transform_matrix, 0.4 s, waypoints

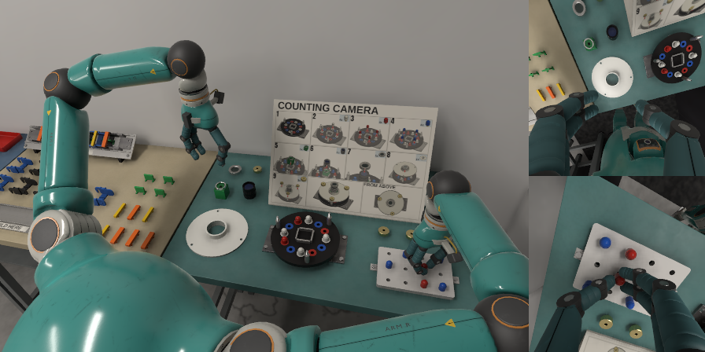R 542 -354 41, 1 -1 -100, -73 68 -1, 4, tips 0 -10 145, 12 11 147, -12 11 146. L 416 141 261, 0 0 -100, 0 -100 0, 52, tips 0 35 146, 12 -34 147, -12 -34 147. Base. Camera -59 -406 789, 59 48 -65, 57 -82 -9
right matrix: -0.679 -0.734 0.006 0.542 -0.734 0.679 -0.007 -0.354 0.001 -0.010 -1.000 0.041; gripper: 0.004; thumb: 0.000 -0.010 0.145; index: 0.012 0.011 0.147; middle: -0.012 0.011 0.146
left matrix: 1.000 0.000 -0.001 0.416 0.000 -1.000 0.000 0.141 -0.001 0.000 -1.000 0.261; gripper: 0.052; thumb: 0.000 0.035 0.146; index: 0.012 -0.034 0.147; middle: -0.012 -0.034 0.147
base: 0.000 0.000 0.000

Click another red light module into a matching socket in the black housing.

right matrix: -0.709 -0.705 0.007 0.537 -0.705 0.709 -0.007 -0.285 0.000 -0.010 -1.000 0.070; gripper: 0.000; thumb: 0.000 -0.004 0.143; index: 0.012 0.005 0.145; middle: -0.012 0.007 0.145
left matrix: 1.000 0.000 -0.001 0.416 0.000 -1.000 -0.001 0.141 -0.001 0.001 -1.000 0.261
